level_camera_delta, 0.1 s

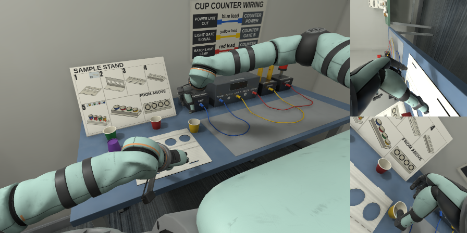R 34 322 593, 0 100 0, -35 0 94, 37, tips 13 6 95, 13 73 96, 5 37 62. L -23 391 378, -21 79 58, -94 0 -35, 61, tips 13 11 103, 13 -89 104, 5 -36 62. Base. Camera 444, -2 51 86, 100 4 0

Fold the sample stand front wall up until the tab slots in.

R500500500500500500499t500500500i500500500 L506517505500500500500t500500500i499500500m500500500
